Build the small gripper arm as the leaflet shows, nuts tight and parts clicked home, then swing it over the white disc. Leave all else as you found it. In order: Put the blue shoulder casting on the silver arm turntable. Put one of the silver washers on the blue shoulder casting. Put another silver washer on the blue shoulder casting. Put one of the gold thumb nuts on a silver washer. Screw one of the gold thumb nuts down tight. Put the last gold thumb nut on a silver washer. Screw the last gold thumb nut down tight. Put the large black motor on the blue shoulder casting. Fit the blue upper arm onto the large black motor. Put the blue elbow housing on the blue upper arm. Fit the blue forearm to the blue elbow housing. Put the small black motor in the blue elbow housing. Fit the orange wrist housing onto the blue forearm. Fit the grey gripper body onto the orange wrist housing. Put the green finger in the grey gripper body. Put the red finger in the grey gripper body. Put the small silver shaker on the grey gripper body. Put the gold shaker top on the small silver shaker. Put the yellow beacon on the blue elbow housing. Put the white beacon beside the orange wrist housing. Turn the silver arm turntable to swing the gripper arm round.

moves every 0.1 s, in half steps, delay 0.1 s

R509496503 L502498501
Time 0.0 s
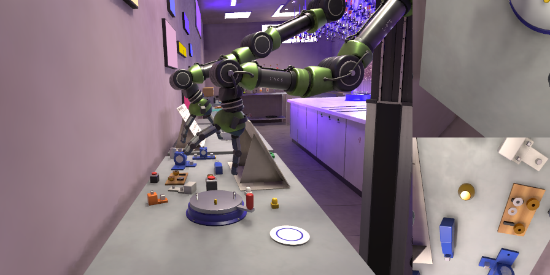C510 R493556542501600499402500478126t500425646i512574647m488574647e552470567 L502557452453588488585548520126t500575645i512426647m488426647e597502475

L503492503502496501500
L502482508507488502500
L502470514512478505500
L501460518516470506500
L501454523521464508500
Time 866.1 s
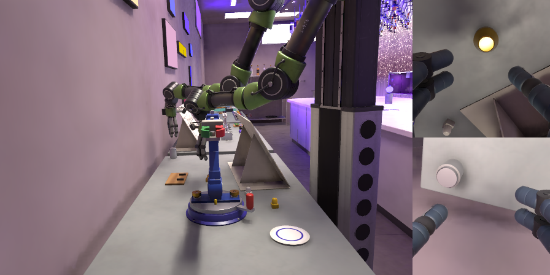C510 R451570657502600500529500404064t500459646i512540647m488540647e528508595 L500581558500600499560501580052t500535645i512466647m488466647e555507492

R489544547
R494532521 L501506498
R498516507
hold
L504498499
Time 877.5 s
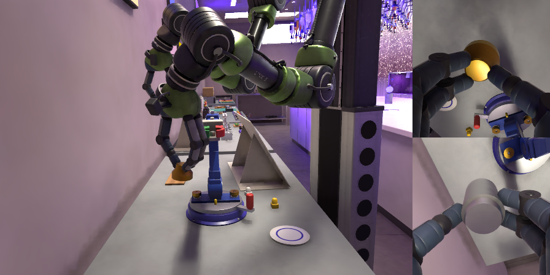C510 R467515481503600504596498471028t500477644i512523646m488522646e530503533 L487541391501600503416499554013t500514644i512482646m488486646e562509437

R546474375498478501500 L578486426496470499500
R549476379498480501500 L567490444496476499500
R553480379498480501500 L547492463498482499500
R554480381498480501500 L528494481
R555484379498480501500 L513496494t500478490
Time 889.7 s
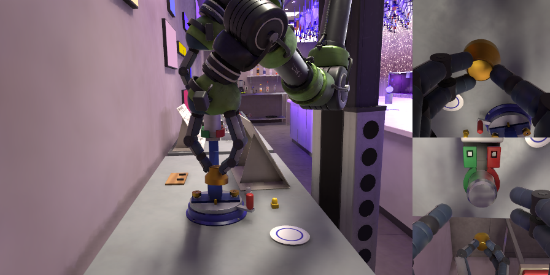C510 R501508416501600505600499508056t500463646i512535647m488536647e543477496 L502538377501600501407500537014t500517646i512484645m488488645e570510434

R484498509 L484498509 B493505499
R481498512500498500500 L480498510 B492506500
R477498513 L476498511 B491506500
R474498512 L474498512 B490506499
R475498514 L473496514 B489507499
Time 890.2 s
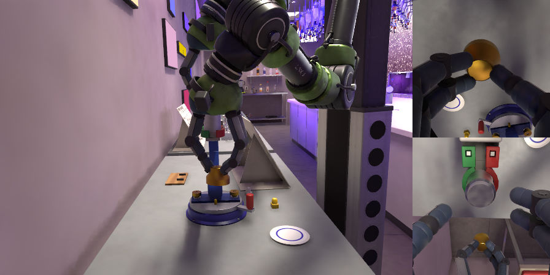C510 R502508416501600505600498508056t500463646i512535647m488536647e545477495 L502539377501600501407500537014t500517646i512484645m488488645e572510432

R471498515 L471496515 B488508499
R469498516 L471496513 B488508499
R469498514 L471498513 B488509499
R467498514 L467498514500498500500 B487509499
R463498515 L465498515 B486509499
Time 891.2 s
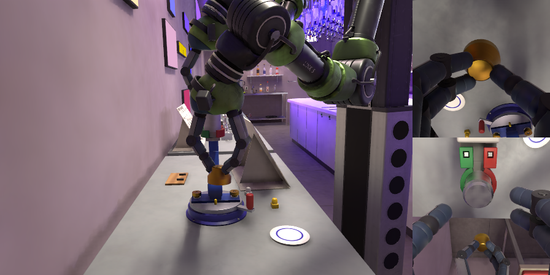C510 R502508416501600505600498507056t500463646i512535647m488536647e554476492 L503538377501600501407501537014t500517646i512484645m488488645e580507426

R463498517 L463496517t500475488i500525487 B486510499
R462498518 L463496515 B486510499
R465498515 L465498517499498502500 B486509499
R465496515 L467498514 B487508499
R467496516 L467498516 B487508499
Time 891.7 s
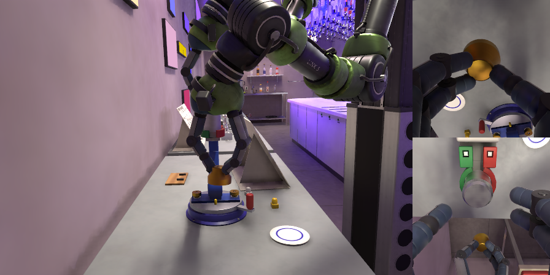C510 R502508416501600505600498508056t500463646i512535647m488536647e559475490 L503539377501600501407500537013t500516646i512484645m488488645e585505423

R467498516 L467496516500500500500 B488508499
R469498516 L469498516 B488508499
R471498515 L472498512 B489508499
R472498512501498502500 L474498510 B490507499
R476498511 L476498511 B491506499
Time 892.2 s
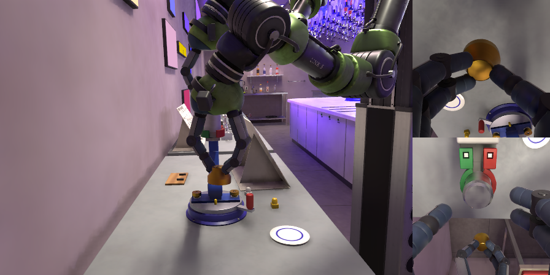C510 R502508417502600505600498507056t500463646i512535647m488536647e562474489 L503538377501600501407500537013t500516646i512484645m488488645e587503420

R476498511 L478498511 B492506499
R479498513498500501500 L481496512 B492505499
R483498512 L482496510 B493504500
R486498510 L486496508 B494504500
R490498509 L488496508 B496503500
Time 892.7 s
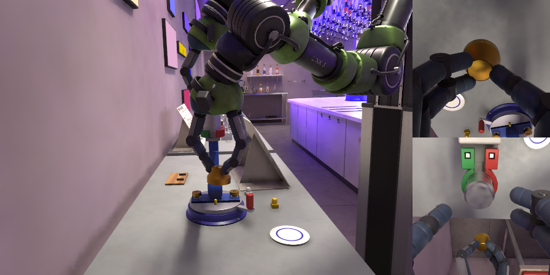C510 R502508417501600505600499508056t500463646i512535647m488536647e564473488 L503538378501600501407500537013t500516646i512484645m488488645e589501418

R492498507 L492498507500498500500 B497502499
R493498506 B498502500
R495498506 L495498506
hold
hold
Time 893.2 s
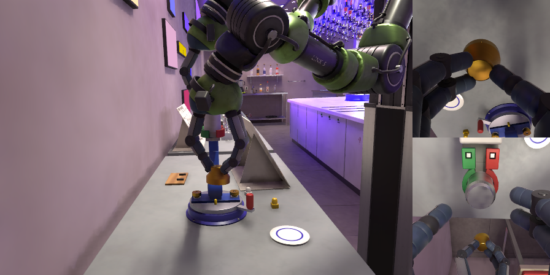C510 R502508417501600505600499508056t500463646i512535647m488536647e565472488 L502538378501600501407500537013t500516646i512484645m488488645e589501418

Lt500475488i500525488m500515493
hold
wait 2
R516490524t500505500i500495500m500495500
R529484548499502502500
R547486573499504502500t500505500m500495500
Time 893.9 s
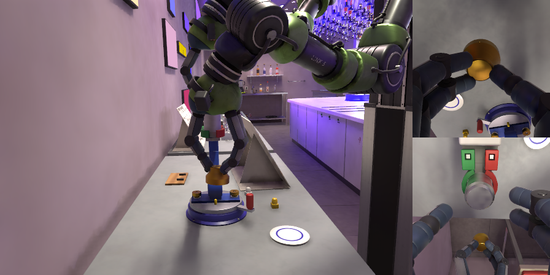C510 R502508418501600505600499508052t500465646i512533647m488534647e565473488 L502538377501600501407500537013t500516645i512484645m488488645e589501418

R563494590497506503500t500507498i500495499m500494499
R575512596t500502500i500499500m500499500
R581530595498504501500 L501494504
R579552589m500501500 L500486506499502498500
R575570582500502500500t500499500 L499472511499504496500
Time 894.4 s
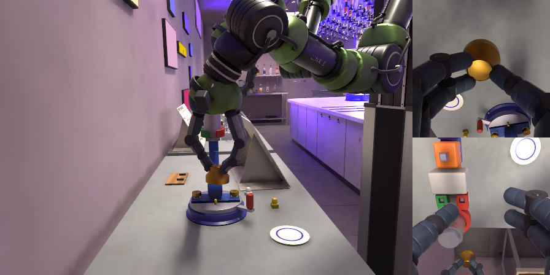C510 R515509435499600502600501505043t500469646i512529647m488530647e574491500 L502538378501600501407500537013t500516645i512484645m488488645e589501418

R569580577500502500500 L498456515498506492500
R566586572 L498444521497506490500
R561588571 L498438528497506490500
R558592568 L498438534498506492500
R556596567500500500500 L497438539498504494500
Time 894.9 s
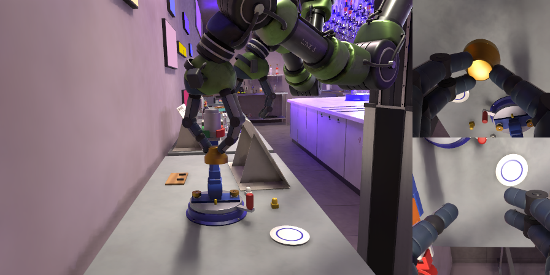C510 R529526450498600502600502504044t500469646i512530647m488530646e586507517 L501529381506600500409506540013t500516645i512484645m488488645e585499417

R554600567 L498444542
R551602566 L499448544501502496500
R551604564 L499454544
R551602564498498499500 L499462540t500474487i500524488m500515494
R549600567 L501470531500500500500
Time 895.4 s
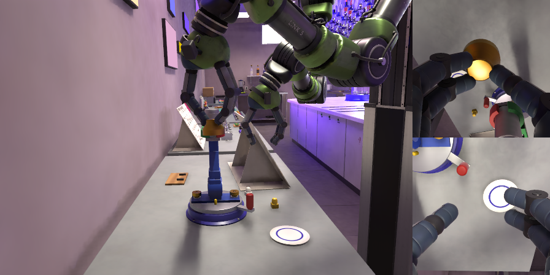C510 R539547463498600502600502504044t500469646i512530647m488530646e597515534 L501518389509600499410508542013t500516645i512484645m488488645e582497419

R549596571 L503480522
R547594572
R544596577
R540600576501500498500
R533604567
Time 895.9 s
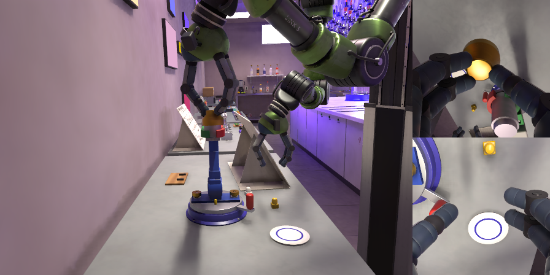C510 R549569478499600501600501505044t500469646i512530647m488530646e609518555 L501515392509600499410508542013t500516645i512483645m488488645e581497421

R524602551
R514590531
R503570518
R500544508
R499522504
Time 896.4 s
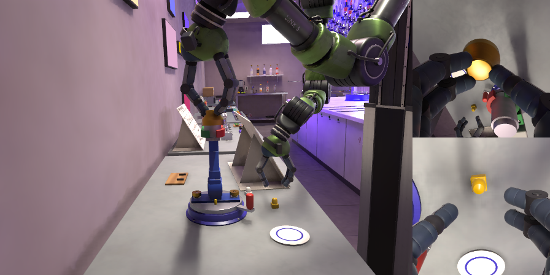C510 R552586485500600502600500505044t500469646i512530647m488530646e611518560 L501515392509600499410508542013t500516645i512483645m488488645e581497421

hold
hold
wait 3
R502500499
R499500498
hold
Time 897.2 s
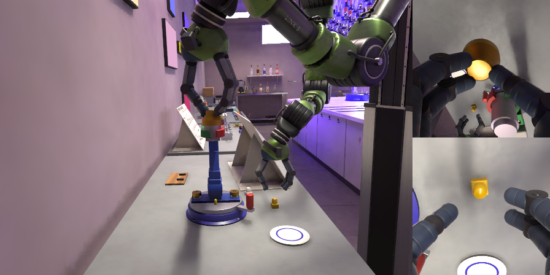C510 R552588485500600501600500505044t500469646i512530647m488530646e611518560 L501515392509600499410508542013t500516645i512483645m488488645e581497421

hold
hold
R502498501 L503490510
L503484518502500501500
L502476529506500500500
L502474535508500500500
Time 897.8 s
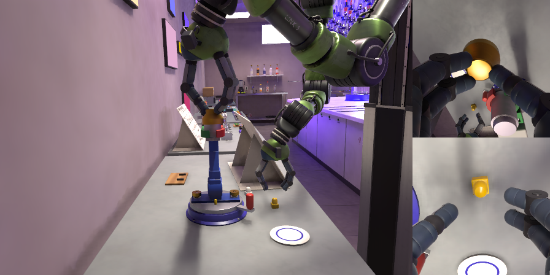C510 R552588485500600501600500505044t500469646i512530647m488530646e611518560 L501515393509600500410508542013t500516645i512483645m488488645e581497421

L501470539508500500500
L502470541509500502500
L503470543509500502500
L503472545508500500500
L504478547506500500500
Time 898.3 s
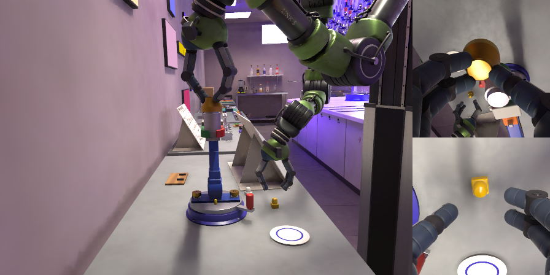C510 R552588485500600501600500505044t500469646i512530647m488530646e611518560 L501509402508599506410505542013t500516645i512483645m488488645e580497422

L504482547506500500500
L503488551
L503490551
L503494551502500499500
L504498547
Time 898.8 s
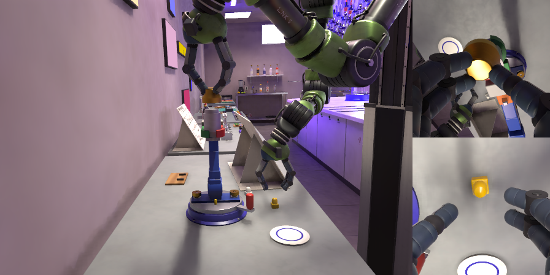C510 R552588485500600501600500505044t500469646i512530647m488530646e611518560 L501506411508599509410503543013t500516645i512483645m488488645e580498426

L503500539
L505502530
hold
L503498510
hold
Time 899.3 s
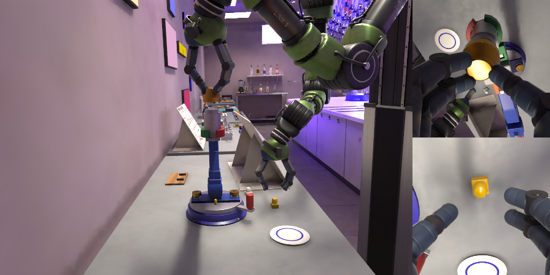C510 R552588485500600501600500505044t500469646i512530647m488530646e611518560 L501506418509599510410504543013t500516645i512483645m488488645e580499429

hold
hold
L501502502
L501506502
L499512502
L499514502
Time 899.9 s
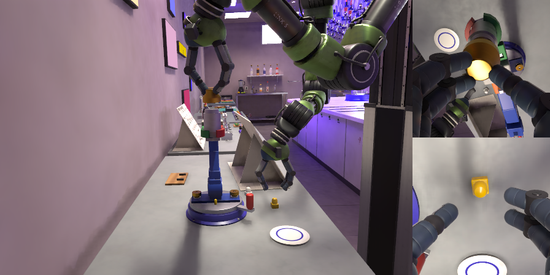C510 R552588485500600501600500505044t500469646i512530647m488530646e611518560 L501507418509599510410504543013t500516645i512483645m488488645e580499429

L499514502
L501512502
hold
L502504501
hold
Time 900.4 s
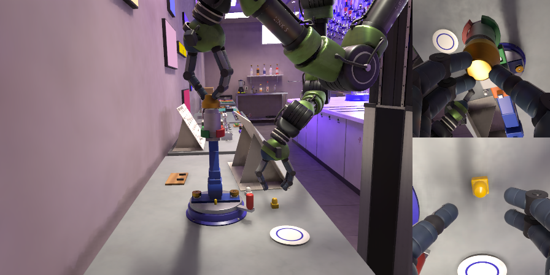C510 R552588485500600501600500505044t500469646i512530647m488530646e611518560 L501509418509599510410504543013t500516645i512483645m488488645e581500429

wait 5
L504500501
L506500498
L504502499
L502504499
hold
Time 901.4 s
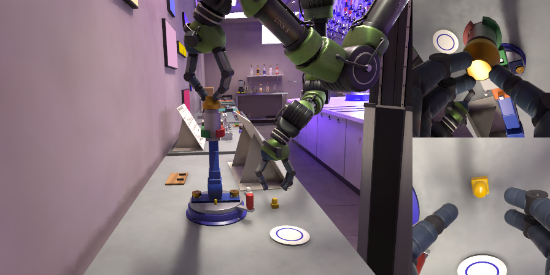C510 R552588485500600501600500505044t500469646i512530647m488530646e611518560 L501510418508599510410504543013t500516645i512483645m488488645e582500429

L502504499i500524489
hold
L502504501
hold
L501506504
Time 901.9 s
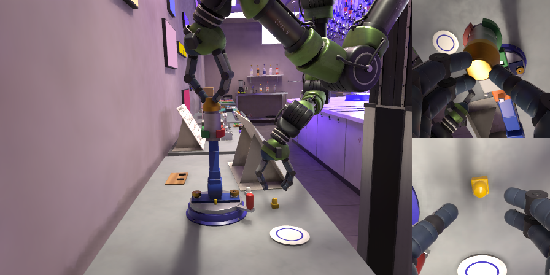C510 R552588485500600501600500505044t500469646i512530647m488530646e611518560 L501511417509599510410504543013t500516645i512483645m488488645e582500429

L501506502t500478489i500521491m500512495
L501506502
L502504501
L502506501t500477489i500522490m500513494
Lt500474487i500524489m500515493
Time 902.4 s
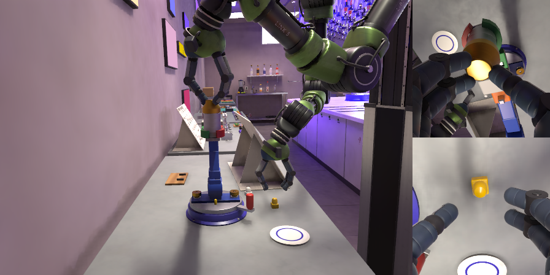C510 R552588485500600501600500505044t500469646i512530647m488530646e611518560 L501512417508599510410504543013t500515645i512483646m488488646e582501429

L501508502
hold
L502498501t500475487i500525489
L502498501
hold
hold
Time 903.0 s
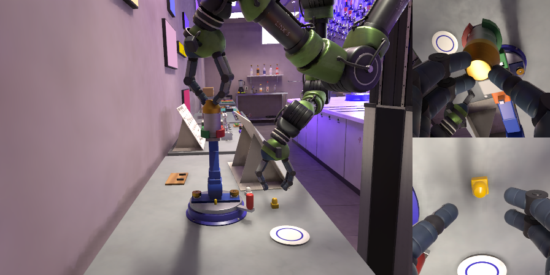C510 R552588485500600501600500505044t500469646i512530647m488530646e611518560 L501512417509599510410504543013t500515645i512483646m488487645e582500429

L502500501
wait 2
L502502501
L501504502
L502506501
L502508501
L502510501
hold
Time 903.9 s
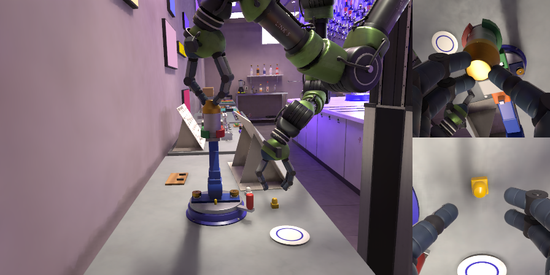C510 R552588485500600501600500505044t500469646i512530647m488530646e611518560 L501512417508599510410503543013t500515645i512483646m488487645e582501429

L502510501
L501498502
hold
hold
L502500499
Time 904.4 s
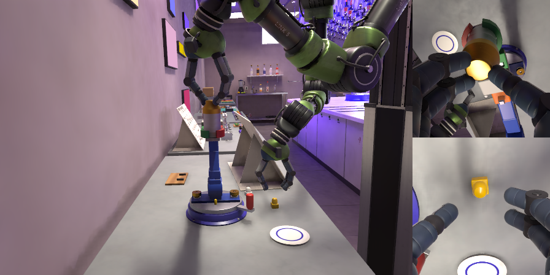C510 R552588485500600501600500505044t500469646i512530647m488530646e611518560 L501512418509599510410504543013t500515645i512483646m488487645e582500429

hold
hold
L502496499
L502494499
L502492499
hold
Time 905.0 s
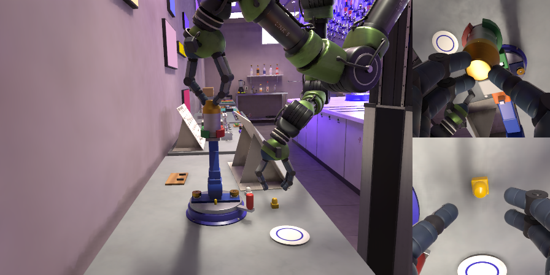C510 R552588485500600501600500505044t500469646i512530647m488530646e611518560 L501512418509599510410504543013t500515645i512483646m488487645e582501429

hold
L502494499
hold
hold
hold
L502498501
hold
hold
hold
L502498501
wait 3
Lt500482492i500518492m500511495
Lt500495498i500506498m500503499
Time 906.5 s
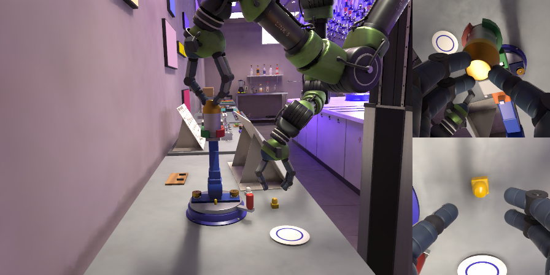C510 R552588485500600501600500505044t500469646i512530647m488530646e611518560 L501512418509599510410504543013t500515645i512483646m488487645e582501429

Lt500501500i500499500m500499500
Lt500502500i500498500m500498500
Lt500503500i500497500m500497500
Lt500504500i500496500m500495500
Lt500513500i500487500m500484500
Li500490500
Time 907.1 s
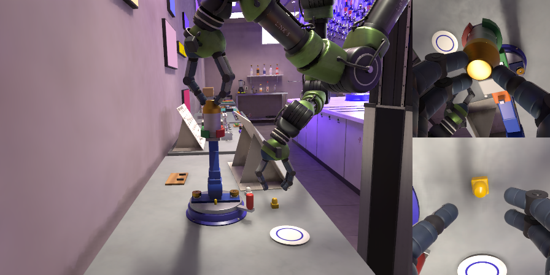C510 R552588485500600501600500505044t500469646i512530647m488530646e611518560 L501512418509599510410504543023t500520645i512478646m488483646e582501429

Li500494500m500490500
Lt500503500
Lm500499501
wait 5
L502488501
L502478501
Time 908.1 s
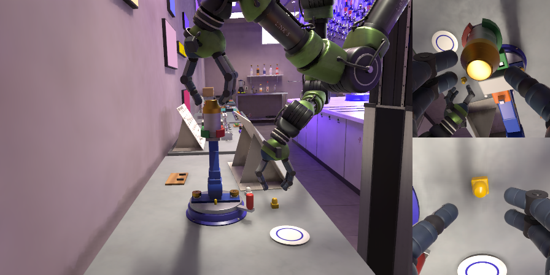C510 R552588485500600501600500505044t500469646i512530647m488530646e611518560 L501512418509599510410504543044t500531645i512470646m488470647e582501429

L502468499
L502464499
L502466501
L502468501
L502476501
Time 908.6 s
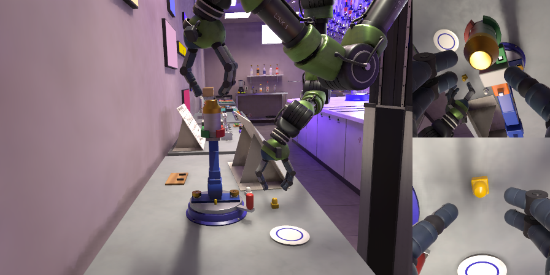C510 R552588485500600501600500505044t500469646i512530647m488530646e611518560 L501507417508599510410503543044t500531645i512470646m488470647e580499429

hold
hold
hold
hold
R501504502t500503500i500498500m500498500
R501508504t500510498i500493499m500493499
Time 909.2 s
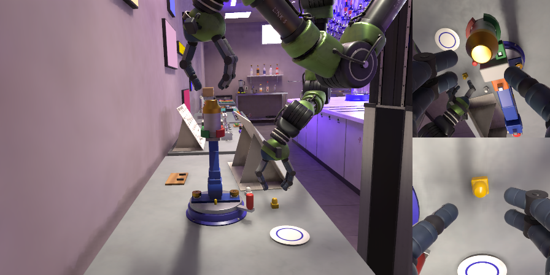C510 R552588485500600501600500505043t500469646i512529647m488530646e611518560 L501504417509599510410504543044t500531645i512470646m488470647e579498428

R501516504t500504499i500497499m500498499
R501520504t500510497i500491498m500492498
R501524502t500497501i500502501m500501501
R500526500m500502501
R500530500500498500500i500504501
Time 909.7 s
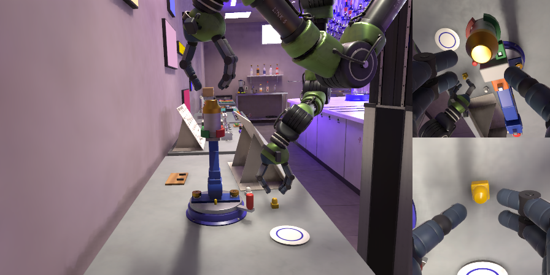C510 R551591485500600501600500505031t500476644i512524646m488524646e611518560 L501504417509599510410504543044t500531645i512470646m488470647e579498428

R501532502
R501532502
R501530502
R501528502
R502526499
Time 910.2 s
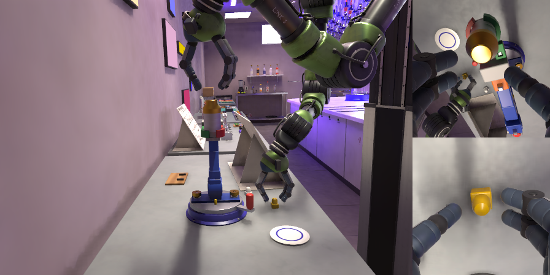C510 R551599485500600502600500506038t500472645i512527647m488527646e610518558 L501504417509599510410504543044t500531645i512470646m488470647e579498428

R502522501
R503518503
R503510503
hold
hold
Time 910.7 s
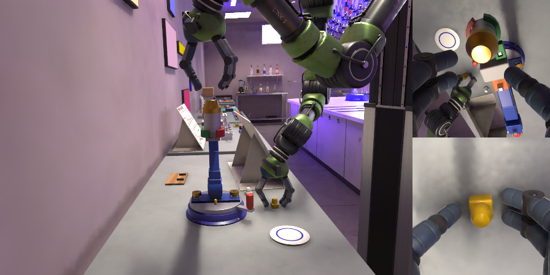C510 R551602485500600501600500506038t500472645i512527647m488527646e610518557 L501504417509599510410504543044t500531645i512470646m488470647e579498428

hold
R502502501t500502500i500498500m500499500
R502502499t500511497i500491498m500492498
Rt500503500i500498500m500498500
Rt500512496i500490498m500490498
Rt500497501i500501501m500500501
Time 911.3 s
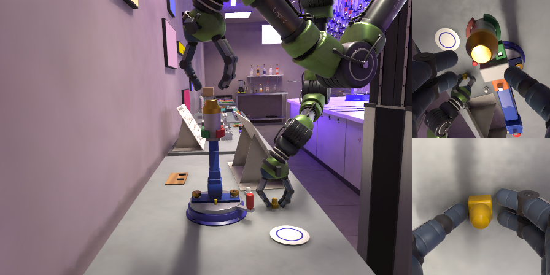C510 R551602485500600502600500506026t500479644i512521646m488522646e609518557 L501504417509599510410504543044t500531645i512470646m488470647e579498428

Rm500501501
Rt500493502i500504501
Rt500497501
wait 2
Rt500504500i500495500m500495500
hold
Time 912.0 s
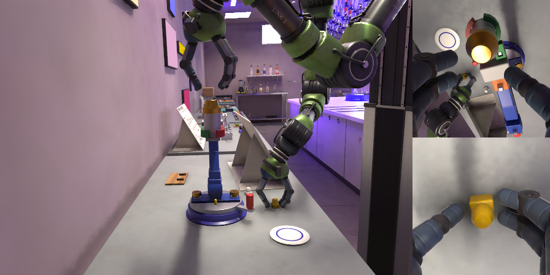C510 R551602485500600501600500506031t500476645i512523647m488523647e609518557 L501504417509599510410504543044t500531645i512470646m488470647e579498428

Rt500505500i500495500m500495500
Rt500504500i500495500m500495500
Rt500504500i500495500m500495500
Rt500499500i500498500m500498500
Rt500506498i500496498m500496498
Rt500513495i500491496m500491496
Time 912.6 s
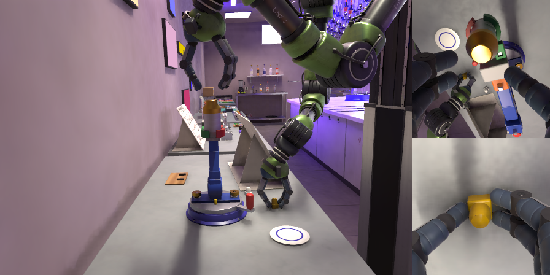C510 R551602485500600501600500506020t500480646i512517647m488517647e609518557 L501504417509599510410504543044t500531645i512470646m488470647e579498428

Rt500518492i500488495m500488495
hold
Rt500516494i500488496m500487496
Rm500487495
R501494502t500514495i500487495
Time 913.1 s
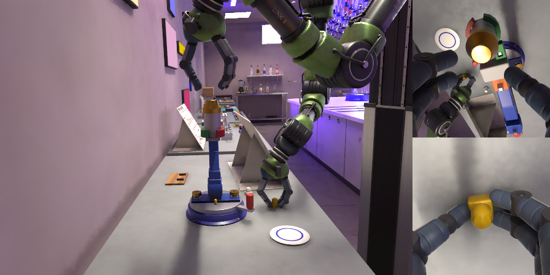C510 R551602485500600501600500506017t500483644i512516646m488516646e609518557 L501504417509599510410504543044t500531645i512470646m488470647e579498428

R499472502
R494446502
R485414500500502500500
R475390499500504500500
R464376498
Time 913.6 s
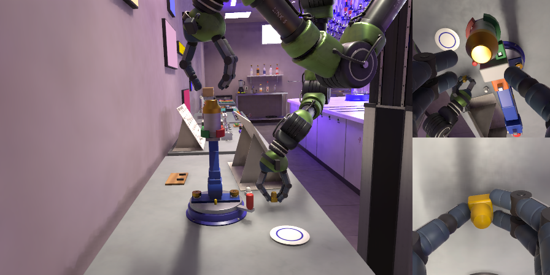C510 R550593485500600501600500505017t500483644i512516646m488516646e610518558 L501504417509599510410504543044t500531645i512470646m488470647e579498428

R460372498500504500500
R459370496500504500500
R463368494501506502500
R465364496
R469364495502504501500
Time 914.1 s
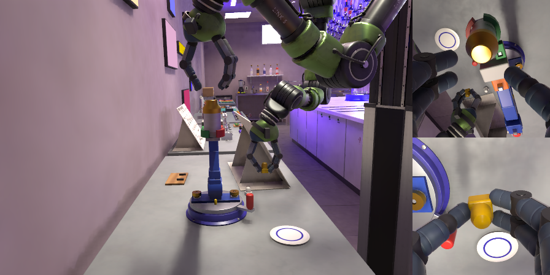C510 R542570484500600501600500502017t500483644i512516646m488516646e609518556 L501504417509599510410504543044t500531645i512470646m488470647e579498428

R472366498502504499500
R473368500502506499500
R471368500501506498500
R466370500501506496500
R454376501501504496500
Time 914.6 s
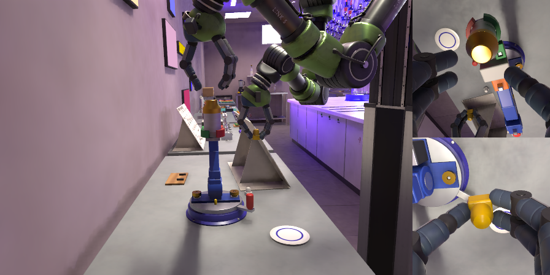C510 R535539483500600502600500498017t500483644i512516646m488516646e600517545 L501504417509599510410504543044t500531645i512470646m488470647e579498428

R440384503500504494500
R418396506500504494500
R401412505500504494500
R392438503
R392464503499502498500
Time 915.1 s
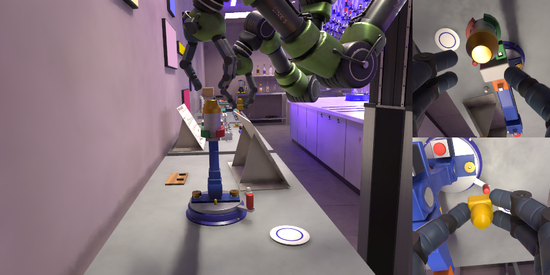C510 R520518484504600501600496495017t500483644i512516646m488516646e583511531 L501504417508599510410503543044t500531645i512470646m488470647e579498428

R407488503500502500500
R426502504
R455506503
hold
R495502504
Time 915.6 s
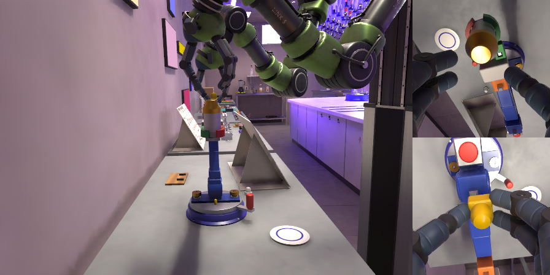C510 R503516484505600502600495494017t500483644i512516646m488516646e574507528 L501504417509599510410504543044t500531645i512470646m488470647e579498428

hold
hold
hold
R502504501
R502508501
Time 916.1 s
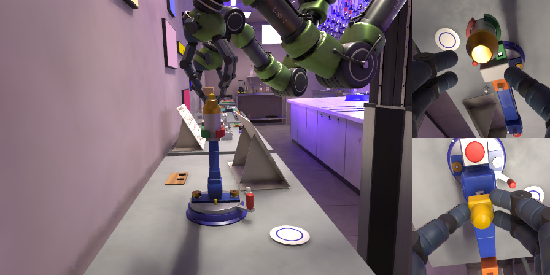C510 R503516484505600502600495494017t500483644i512516646m488516646e575507528 L501504417509599510410504543044t500531645i512470646m488470647e579498428

R502514501
R501516504
R501516504
R502514506
hold
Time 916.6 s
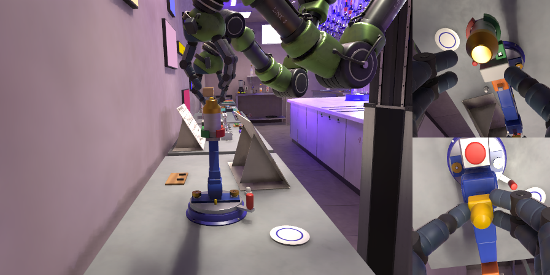C510 R503520484505600502600495494017t500483644i512516646m488516646e576508529 L501504417509599510410504543044t500531645i512470646m488470647e579498428

R503504503
hold
hold
Rm500486494
hold
hold
